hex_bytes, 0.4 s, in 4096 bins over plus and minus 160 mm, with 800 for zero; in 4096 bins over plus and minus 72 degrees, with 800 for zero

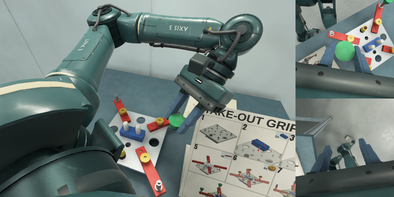R 485 355 -227, 0 100 0, -5 0 -100, 60. L 67 260 225, -48 84 -25, -47 -1 88, 37. Base. Head 50 40. Camera 523, 0 64 77, 100 0 0

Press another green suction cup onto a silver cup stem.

8008008008008008007387EA53CABF6AB80BA13FFF800800800800800
